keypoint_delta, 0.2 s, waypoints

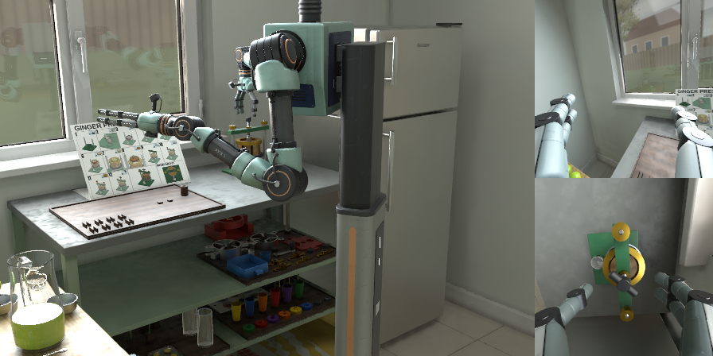R -91 388 2546, 0 100 0, -60 0 80, 85, tips 0 -52 146, 12 50 147, -12 51 147. L -432 276 1741, -91 -8 40, 38 18 91, 126, tips 0 75 145, 12 -74 147, -12 -74 147. Base. Camera 650, 0 26 97, 100 1 0

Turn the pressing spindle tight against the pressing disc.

R490477481505508504488493526t500494500i500507500m500507500 L500500500i500500500m500500500 B500500500
